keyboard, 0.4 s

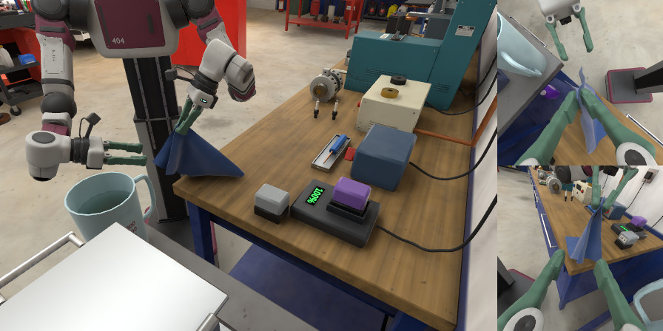R -295 440 648, 84 36 41, 44 0 -90, 50. L -178 380 685, -51 83 -20, -36 0 93, 2. Camera 1453, 0 59 81, 100 0 0

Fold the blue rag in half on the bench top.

L> a6 r1 s1 k1 q1 l2 x2
